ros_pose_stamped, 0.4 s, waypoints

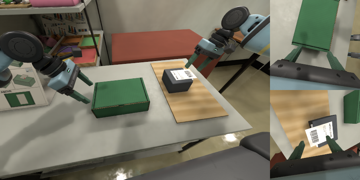R 561 -399 123, 2 34 -94, 7 94 34, 73. L 515 111 117, -2 -42 -91, -100 5 0, 86. Base. Head -13 48. Camera 218 -17 418, 65 -15 -75, -22 -98 0
right_pose: {position: {x: 0.5607, y: -0.3994, z: 0.1226}, orientation: {x: 0.035, y: 0.984, z: 0.172, w: 0.005}}
right_gripper: {position: 0.0734}
left_pose: {position: {x: 0.5150, y: 0.1115, z: 0.1168}, orientation: {x: 0.675, y: -0.706, z: 0.148, w: 0.156}}
left_gripper: {position: 0.0856}
base: {forward: 0.0000, left: 0.0000, turn_left: 0.000}
head: {pan: -0.221, tilt: 0.842}

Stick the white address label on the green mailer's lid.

right_pose: {position: {x: 0.5609, y: -0.3893, z: 0.1054}, orientation: {x: 0.035, y: 0.984, z: 0.172, w: 0.005}}
base: {forward: 0.0000, left: -0.0002, turn_left: 0.000}
